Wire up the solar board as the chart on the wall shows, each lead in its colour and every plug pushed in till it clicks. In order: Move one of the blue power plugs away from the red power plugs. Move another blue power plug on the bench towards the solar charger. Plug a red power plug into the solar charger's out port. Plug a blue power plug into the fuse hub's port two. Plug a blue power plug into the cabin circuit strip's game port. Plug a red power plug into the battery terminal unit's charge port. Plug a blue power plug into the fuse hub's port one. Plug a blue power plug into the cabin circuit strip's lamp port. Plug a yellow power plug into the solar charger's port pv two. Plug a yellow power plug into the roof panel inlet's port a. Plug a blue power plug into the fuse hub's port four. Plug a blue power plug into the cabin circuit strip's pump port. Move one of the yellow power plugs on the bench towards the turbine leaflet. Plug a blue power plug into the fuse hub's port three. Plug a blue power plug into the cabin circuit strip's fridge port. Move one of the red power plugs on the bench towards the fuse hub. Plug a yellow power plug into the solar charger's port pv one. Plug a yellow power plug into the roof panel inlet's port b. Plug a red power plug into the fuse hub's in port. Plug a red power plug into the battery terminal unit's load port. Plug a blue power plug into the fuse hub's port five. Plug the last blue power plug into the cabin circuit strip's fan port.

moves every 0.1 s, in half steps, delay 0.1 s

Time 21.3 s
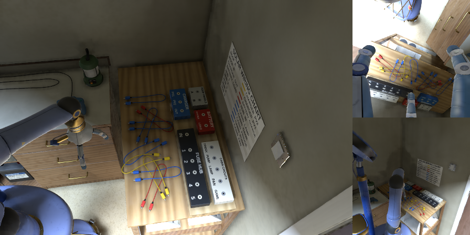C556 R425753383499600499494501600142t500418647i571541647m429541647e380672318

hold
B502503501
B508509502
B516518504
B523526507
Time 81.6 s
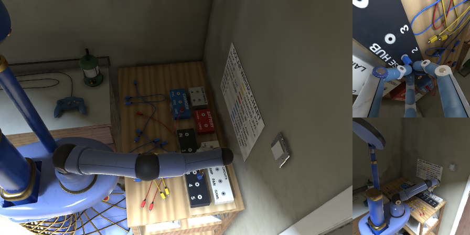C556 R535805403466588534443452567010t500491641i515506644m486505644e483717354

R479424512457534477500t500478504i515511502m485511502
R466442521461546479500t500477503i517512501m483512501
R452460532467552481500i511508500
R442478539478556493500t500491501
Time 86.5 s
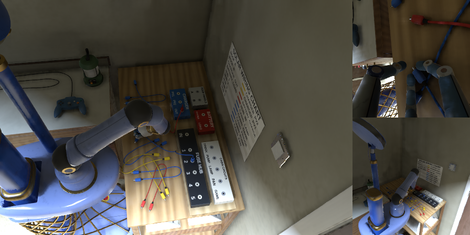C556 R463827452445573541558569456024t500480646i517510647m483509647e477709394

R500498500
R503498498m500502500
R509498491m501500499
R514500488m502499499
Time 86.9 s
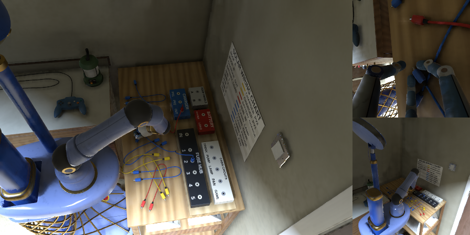C556 R463827451445573541558568456027t500479647i518510647m480512648e477709394

R514500488501498502500
R513500491m501499500
R507500495
hold
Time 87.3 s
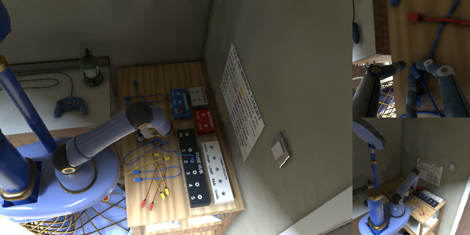C556 R466827449444572541558569457026t500479647i518510647m482511647e478710392

hold
hold
R503504498t500502500i497499500m503498500
R506508498t500505500i495497500m505497500
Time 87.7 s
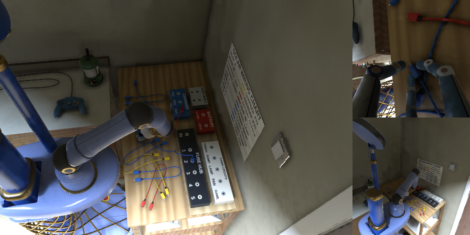C556 R466827449444572541558569457025t500479647i518510647m482511647e478710392

R504506499t500505500i495497500m505497500
Rt500505500i494497500m506499500
Rt500505500i495497499m506499499
Rt500501500i497499499m504500499
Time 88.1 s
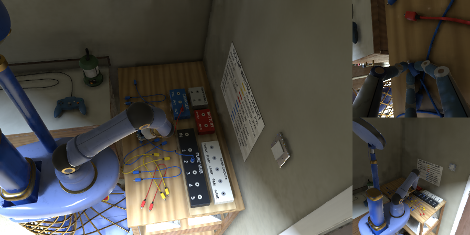C556 R467828449444572541558569457015t500485647i514507648m486506647e479711393

R503492498t500505498i490496496m510496496
R508482494t500509495i485493492m515493492
R513470491t500511495i482491490m517492490
R516462488t500505497i485494492m515495492
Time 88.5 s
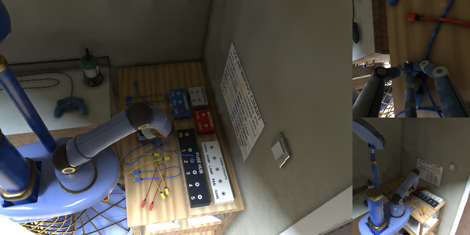C556 R468826448444572541558569457008t500491645i513505647m487504647e478709392

R518458487m514496493
R518462487
R511476492t500503499
Rm515495493
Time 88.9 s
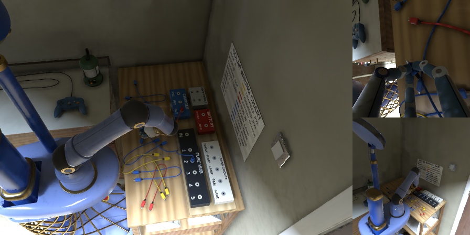C556 R472817445444572541558569457006t500493643i513504647m488503647e474703389

Rt500504498i484495491m515495492
Ri484495492
R500502500t500503499i486495493m514496493
R500512500
